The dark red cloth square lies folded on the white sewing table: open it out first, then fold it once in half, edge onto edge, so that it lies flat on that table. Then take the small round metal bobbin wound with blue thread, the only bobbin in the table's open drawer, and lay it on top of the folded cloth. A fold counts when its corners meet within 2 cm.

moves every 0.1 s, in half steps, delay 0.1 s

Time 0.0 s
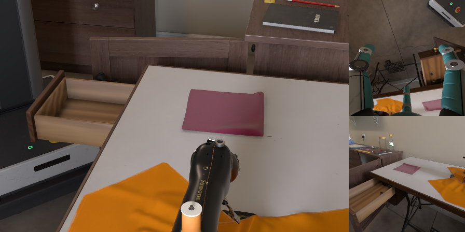C533 R379636532500600500584500554142t500418647i571541647m429541647e377575556

hold
R511500500t500504500i497498500m503498500
R528500499t500507500i494497500m506497500
R551500498t500510500i492495500m508495500
R574500496t500510500i491495500m509495500
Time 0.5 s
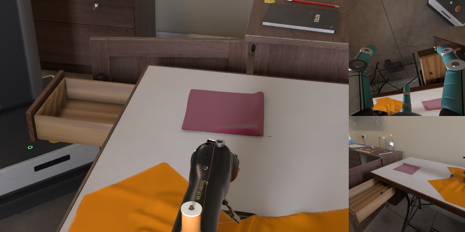C533 R385636532500600500584500554133t500426647i565537647m435537647e382575556

R595500495500498500500t500508500i491495500m509495500
R611500496t500506500i491495500m509495500
R617500495t500505500i491495500m509495500
R619500494t500506500i492495500m508495500
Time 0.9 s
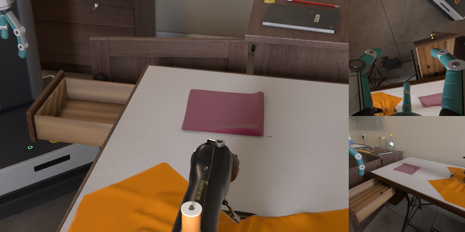C533 R408636530499600500583501555109t500435647i553531647m447531647e402575554

R620500496499498498500t500507500i497498500m503498500
R620500496t500507500i497499500m503499500
R620500496t500503500i490495499m510495499
R621500494t500497500i499500500m501500500
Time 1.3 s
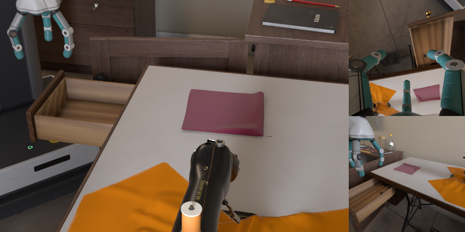C533 R434636529499600500583501556094t500443647i547527647m453527647e425575552

R619500494500498500500t500499500i501500500m499500500
R619500494t500501500i501500500m499500500
R620500496501498497500t500504500i502501500m498501500
R620500496
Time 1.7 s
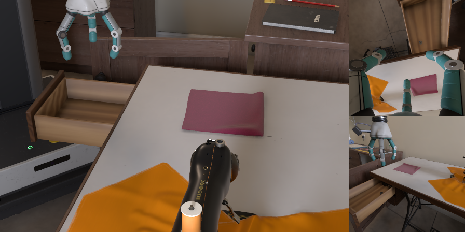C533 R460636528499600500582500557094t500443647i547527647m453527647e448575549

R619500494
R619500494500498500500
R619500494
R620500496
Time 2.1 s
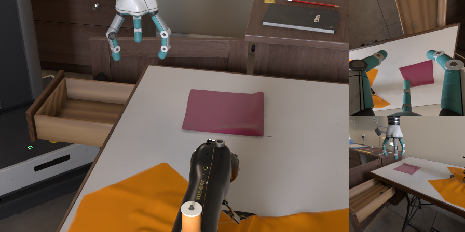C533 R483636527499600500582500558095t500444647i548528647m452528647e466575547

R620500496
R619500494499498498500
R608500495
R594500496
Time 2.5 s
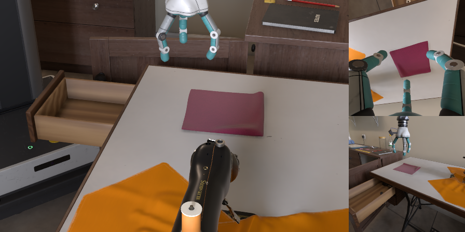C533 R511636526500600500581500558095t500444647i548528647m452528647e496575545

R573500498
R551500498
R528500499
R511500500
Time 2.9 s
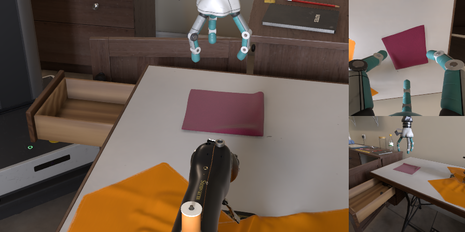C533 R523636525500600500581500558095t500444647i548528647m452528647e506575544

hold
hold
hold
R500508500e500508500
R500522500e500522500
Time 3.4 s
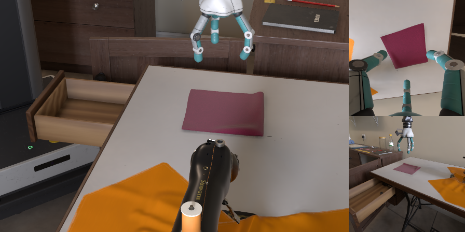C533 R523637526500600500581500558095t500444647i548528647m452528647e507575544

R500536500e500536500
R500546500e500542500
R500556500e500544500
R500560500e500544500
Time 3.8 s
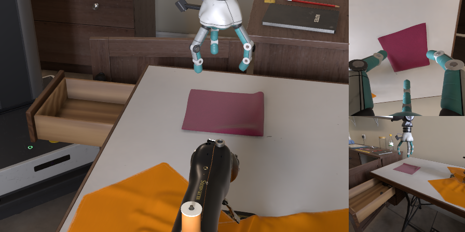C533 R523646526500600500581500558095t500444647i548528647m452528647e507584544

R500556500e500544500
R500556500e500544500
R500558500e500544500
R500556500e500544500
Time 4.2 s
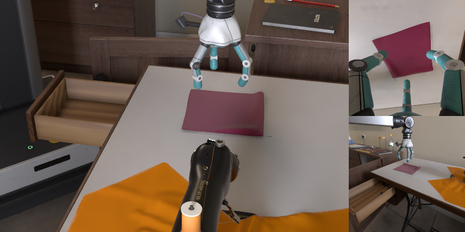C533 R523656526500600500581500558095t500444647i548528647m452528647e507594544

R500556500e500544500
R500556500e500544500
R500554500e500544500
R500546500e500544500
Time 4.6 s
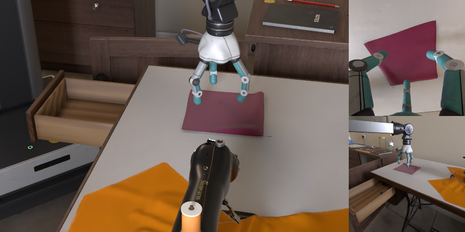C533 R523666526500600500581500558095t500444647i548528647m452528647e507604544

R500532500e500532500
hold
hold
hold
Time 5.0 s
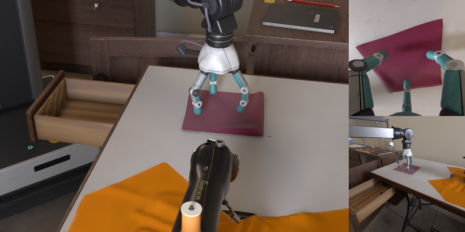C533 R523670526500600500581500558095t500444647i548528647m452528647e507608544

R500500500
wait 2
R500502500
R500504500
R500504500
R500506500
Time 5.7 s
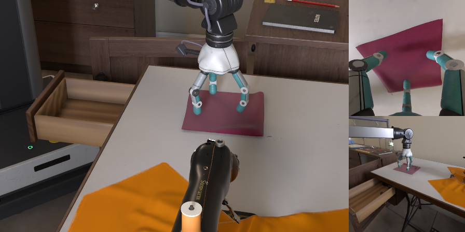C533 R523670526500600500581500558095t500444647i548528647m452528647e507609544

R500508500
R500508500
R500508500
R500508500
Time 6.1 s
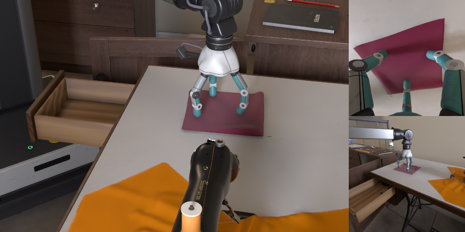C533 R523672526500600500581500558095t500444647i548528647m452528647e507610544

R500510500
R502500499m501500500e501498502
hold
hold
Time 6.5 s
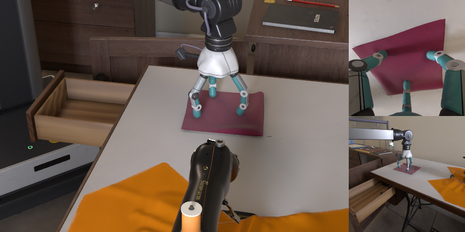C533 R523672525500600500581500559096t500444647i548528646m452528646e507610544

Rt500500499i500499500
hold
R499500503500506500500
R495500509500516500500
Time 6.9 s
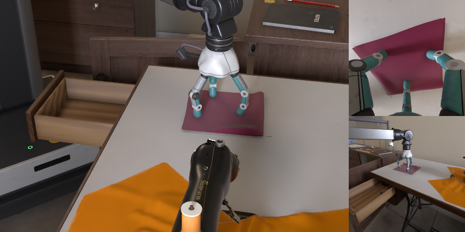C533 R523672526500600500582500557095t500444646i548527646m452528647e507611544

R491500515500526500500
R491500519498532501500t500500501i500501501m501499500
R489500522498536501500
R489500522500540500500
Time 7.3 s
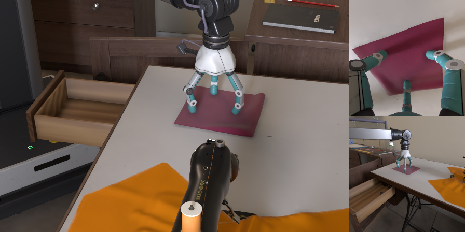C533 R521672529500600500593500538095t500444647i548527647m452528647e505611548

R489500522500540500500
R490500523500538500500i500502500
R490500523500538500500
R489500522500540500500i501502500
